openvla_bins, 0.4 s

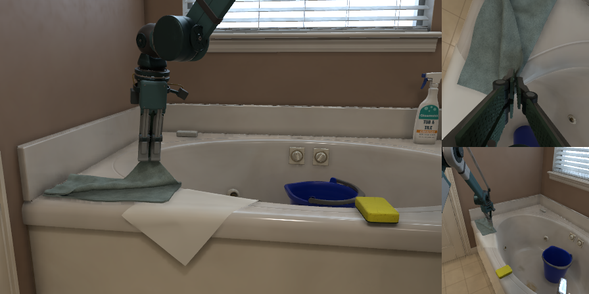R -200 16 1027, -10 93 35, -29 -36 89, 3. Camera 847, 0 -97 -23

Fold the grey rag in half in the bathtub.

152 146 77 160 94 132 2
